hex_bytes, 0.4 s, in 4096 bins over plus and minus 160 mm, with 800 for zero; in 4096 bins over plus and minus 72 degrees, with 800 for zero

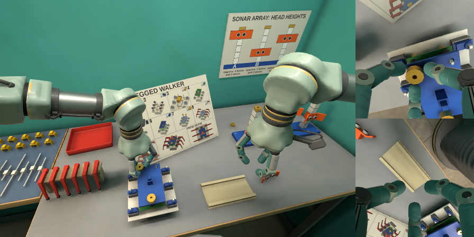R 206 378 290, 0 100 0, -84 0 -55, 30, tips 0 -23 146, 20 12 147, -20 11 147. L -127 484 358, 0 100 -1, 91 0 42, 29, tips 0 23 146, 19 -11 146, -20 -11 146. Base. Head -13 38. Camera 602, 0 62 79, 100 0 0

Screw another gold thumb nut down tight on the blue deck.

800800800800800800CA88008008008008008008008008007FF8078027FF804274CC5800800800800800800800800800800800800800800
